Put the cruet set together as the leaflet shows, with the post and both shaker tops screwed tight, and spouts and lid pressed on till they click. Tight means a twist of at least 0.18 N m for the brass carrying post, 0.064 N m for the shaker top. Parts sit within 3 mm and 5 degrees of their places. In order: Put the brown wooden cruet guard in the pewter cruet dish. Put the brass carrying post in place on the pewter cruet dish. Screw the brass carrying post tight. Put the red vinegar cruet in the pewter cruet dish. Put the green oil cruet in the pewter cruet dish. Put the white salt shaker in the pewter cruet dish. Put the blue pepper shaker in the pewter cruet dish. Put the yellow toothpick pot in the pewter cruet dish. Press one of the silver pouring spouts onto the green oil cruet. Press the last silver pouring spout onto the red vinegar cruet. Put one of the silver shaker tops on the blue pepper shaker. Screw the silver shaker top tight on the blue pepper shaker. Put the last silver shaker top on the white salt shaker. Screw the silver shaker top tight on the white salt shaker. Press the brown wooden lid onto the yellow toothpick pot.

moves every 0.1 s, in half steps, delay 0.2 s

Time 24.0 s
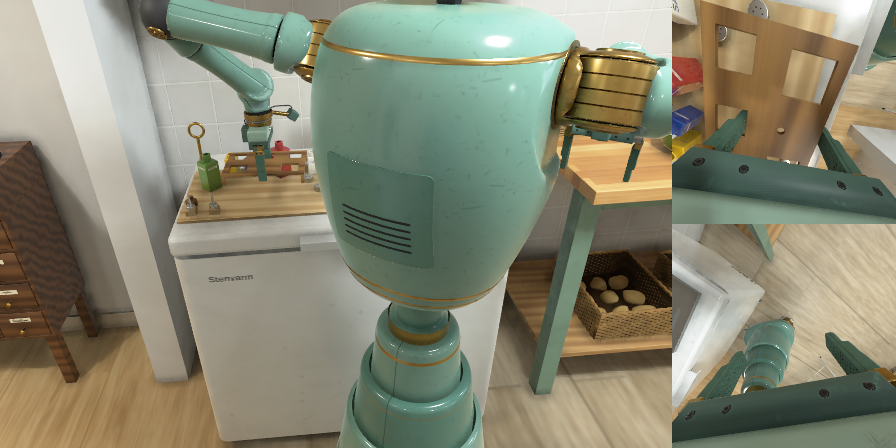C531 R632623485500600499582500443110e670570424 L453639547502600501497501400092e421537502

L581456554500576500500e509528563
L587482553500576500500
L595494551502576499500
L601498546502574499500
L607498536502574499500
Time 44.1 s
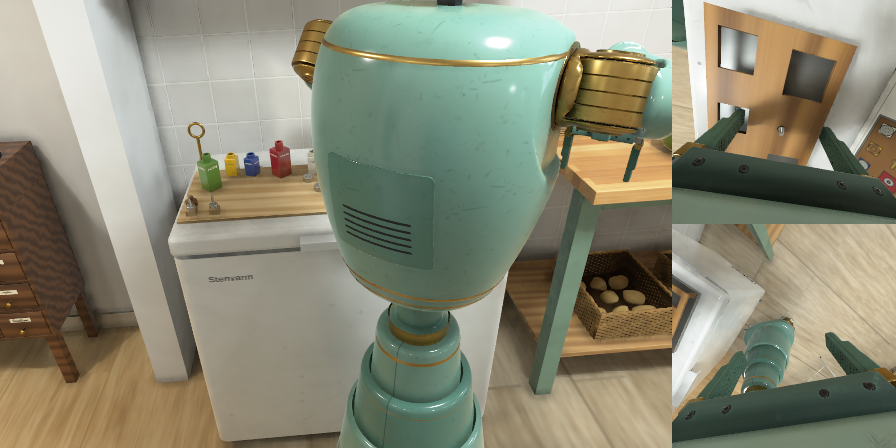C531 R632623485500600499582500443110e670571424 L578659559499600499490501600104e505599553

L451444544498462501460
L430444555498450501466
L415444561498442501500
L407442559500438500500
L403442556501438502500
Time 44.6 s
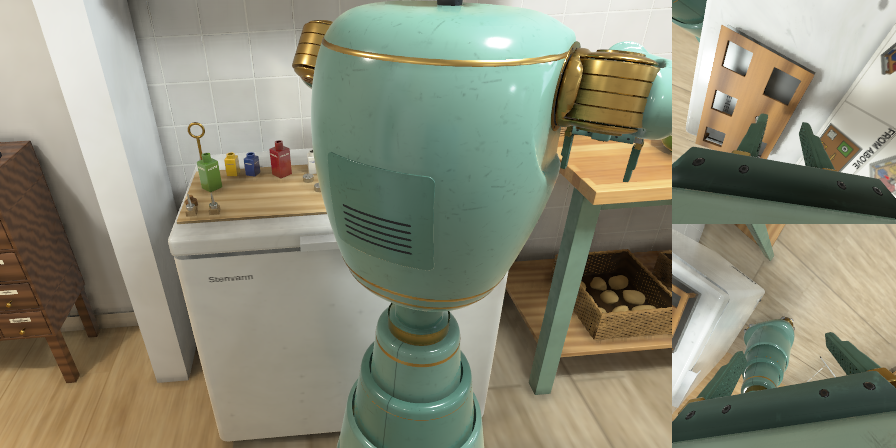C531 R632623486500600499582500443110e670571424 L565644569500600498458501591034e491589559

L396440555499440503500
L391438556498440501500
L385440552498440501500
L378444547498438501500
L371452544500438500500
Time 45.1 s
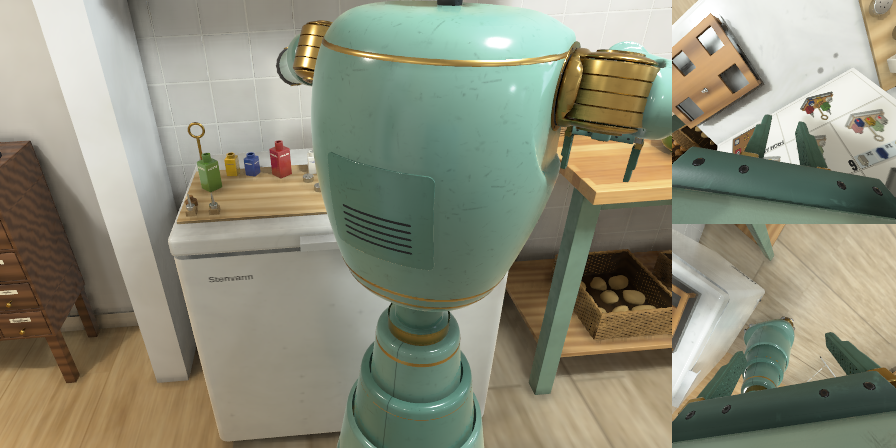C531 R632623485500600499582500443110e670571424 L541629583500600498419501558034e472578560

L370462540500440500500
L364478538498438501500
L364492534498438501500
L365500531499440503500
L365500527501440502500
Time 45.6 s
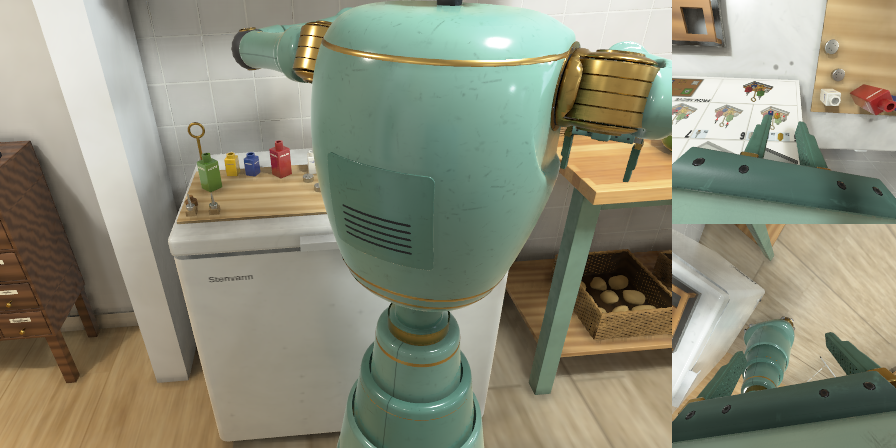C531 R632623485500600499582500443110e670571424 L506618595502600498400502504034e449565550

L361500520501440502500
L358502514500440500500
L357504508500440500500
L359502503501440502500
L362500496501440502500
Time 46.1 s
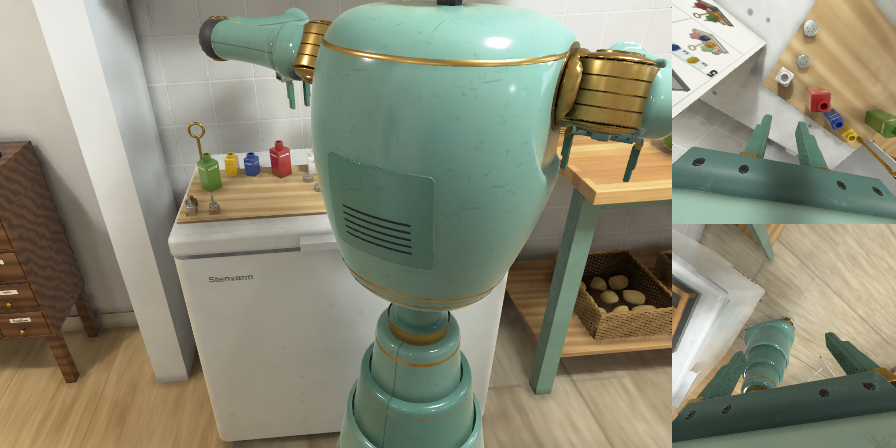C531 R632623485500600499582500443110e670571424 L465619602503600499418502443034e433555536

L361498490500440500500
L361496481500440500500
L362496474501440502500
L367498467499442503500
L377498466499446503500
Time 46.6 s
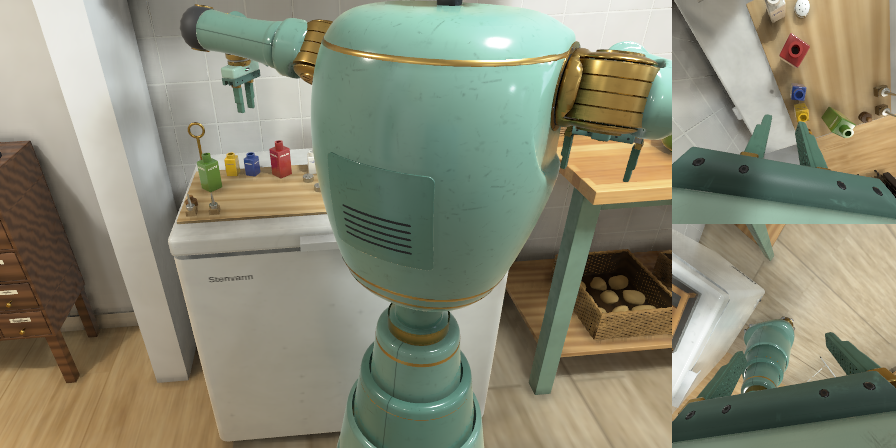C531 R632623485500600499582500443110e670571424 L430619601503600500457502410034e429550530

L402502469501456502500
L433504472500468500500
L461504482500480500500
L482506492499490503500
L494504497
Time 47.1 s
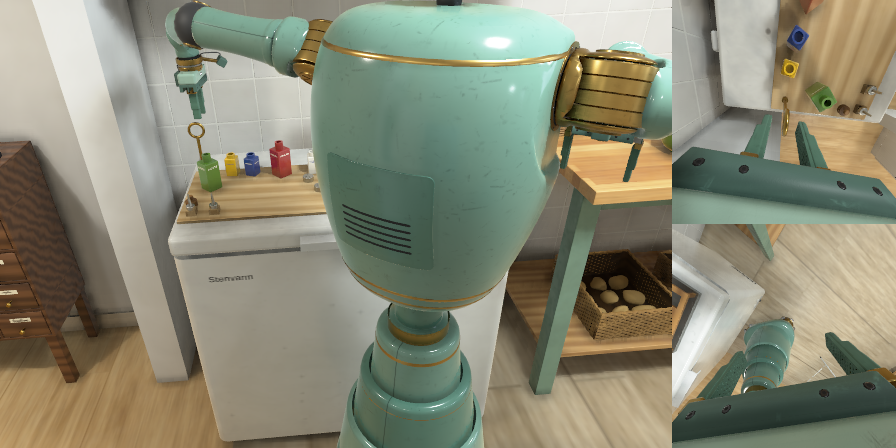C531 R632623485500600499582500443110e670571424 L400619593502600501501501400034e428548527

L499502498500500500500
hold
hold
hold
hold
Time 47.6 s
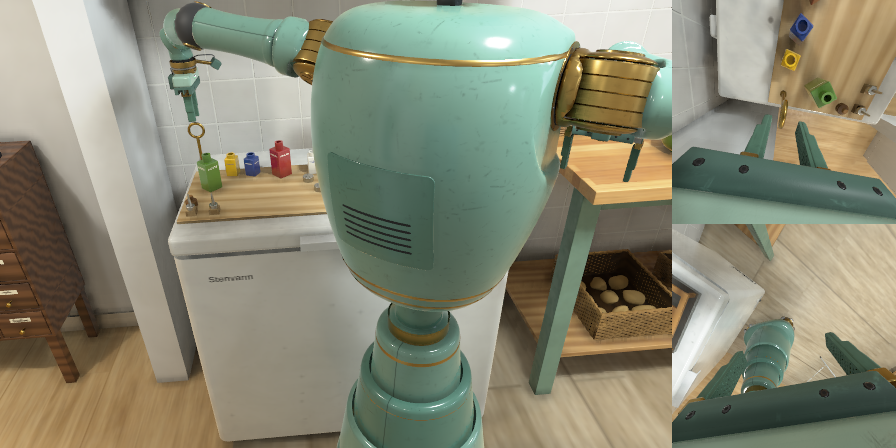C531 R632623485500600499582500443110e670571424 L398620591502600501506501400034e428549527

hold
L501500502
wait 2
L502498499
hold
L500500500
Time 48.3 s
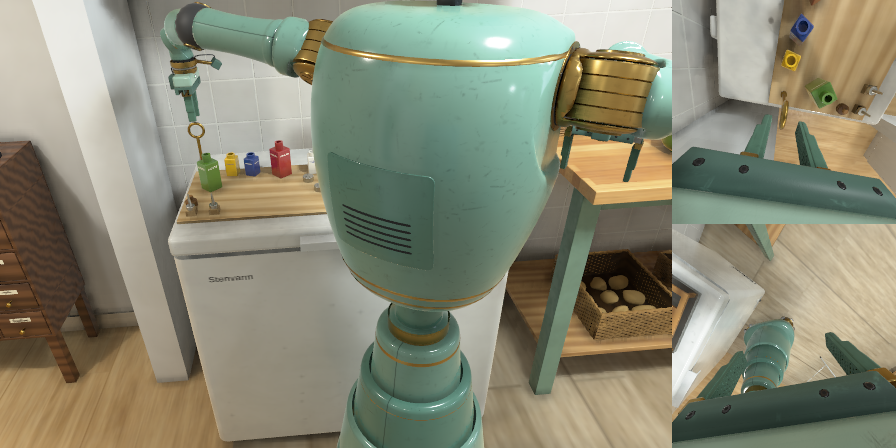C531 R632623486500600499582500443110e670571424 L398620592502600501505501400034e428549528

L498510501500498500500
L498524501500496500500
L499540498
L501552497500498500500
L501552497
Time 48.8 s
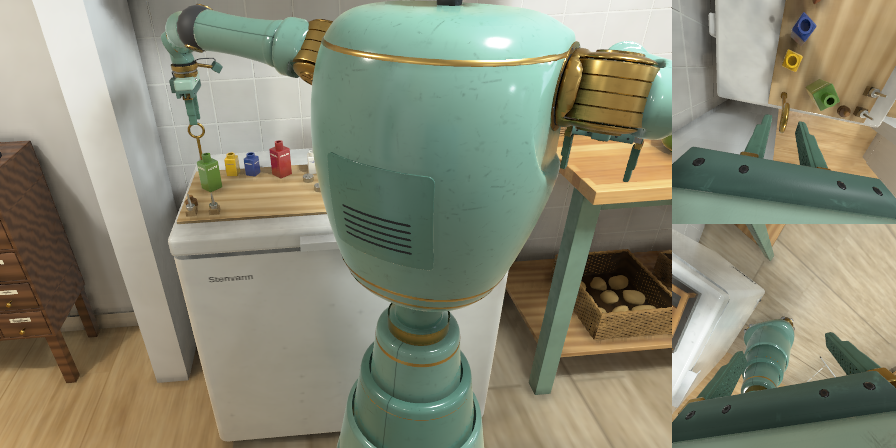C531 R632623485500600499582500443110e670571424 L398624592502600501507501400034e429550529

L499542498
L499526498
L500512500
hold
hold
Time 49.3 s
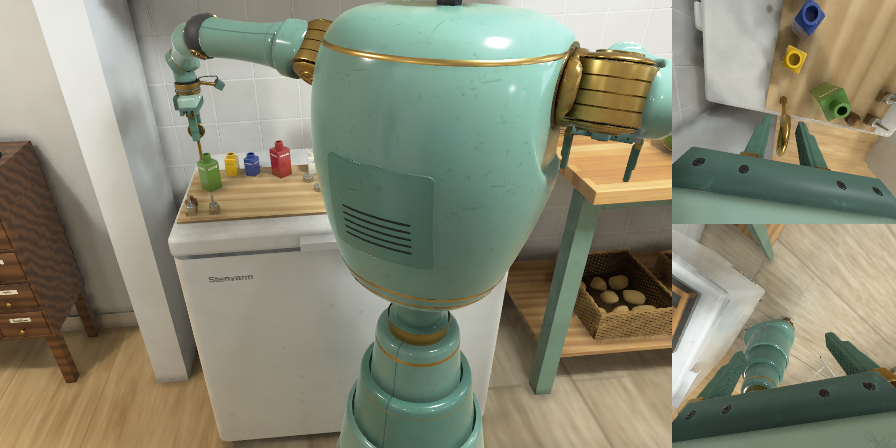C531 R632623485500600499582500443110e670571424 L398635592502600501508501400034e430555532

L499498498500500500466
hold
hold
hold
L500498500
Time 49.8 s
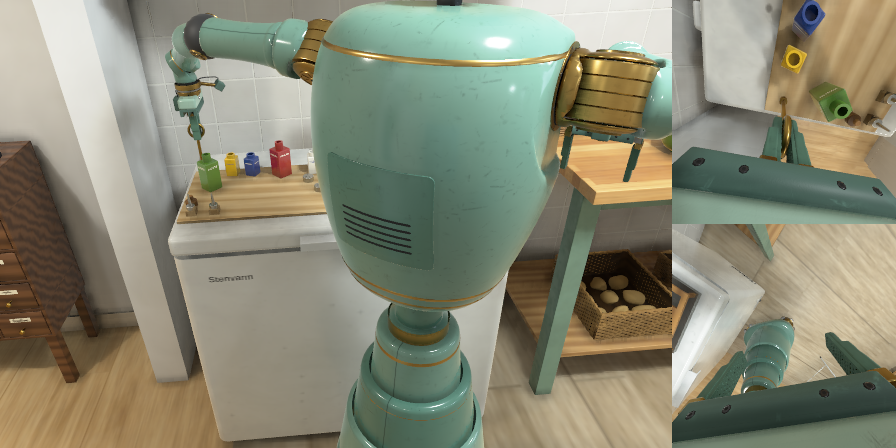C531 R632623485500600499582500443110e670571424 L398635591502600501508501400008e430555532

L500486500
L500470500
L499448498
L501434497
L502442499
L498462501500500500500
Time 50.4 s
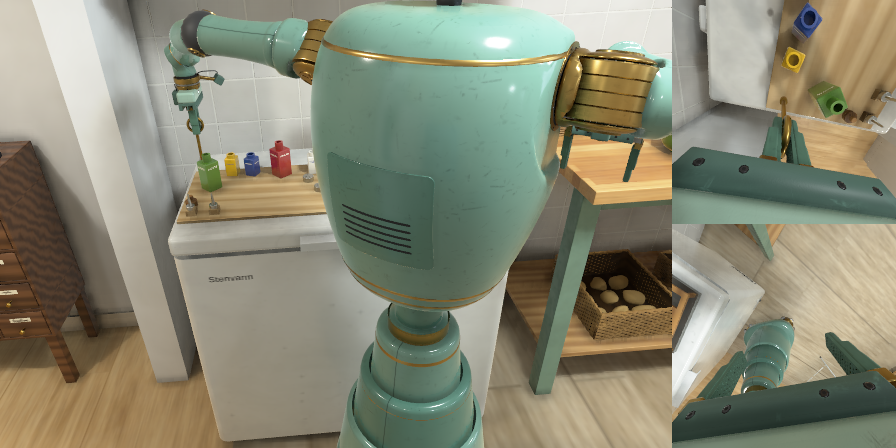C531 R632623486500600499582499443110e670571424 L398629592502600501508501400008e429552530

L499480503
hold
hold
hold
L508492502
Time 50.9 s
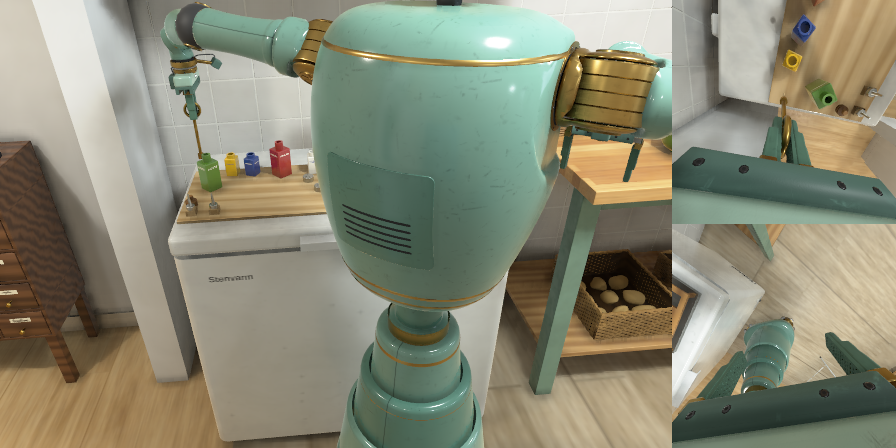C531 R632623486500600499582500443110e670571424 L398620592502600501508501400008e428549528

L520484508500498500500
L551472518500494500500
L583462528500492500500e498492496
L609454535500490500500
L628452536499490498500
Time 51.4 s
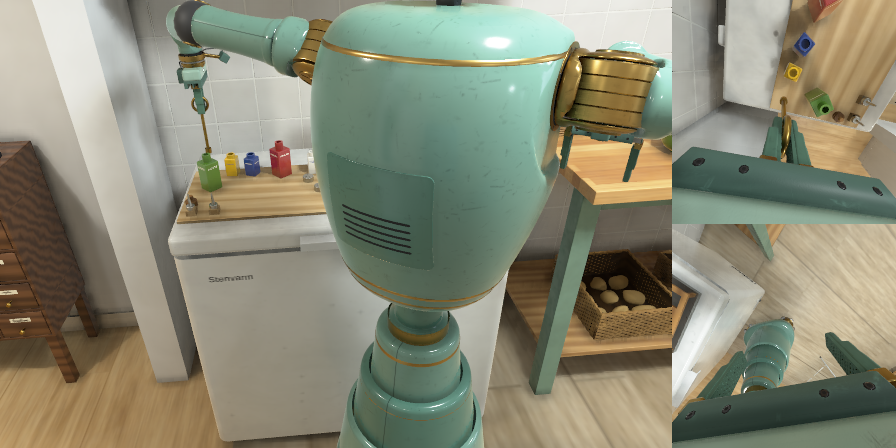C531 R632623485500600499582499443110e670571424 L406616595501600501511501401008e428547527

L636456530499488498500
L638464521501488497500
L639478510501488497500
L643490501499488498500
L646498497499488498500
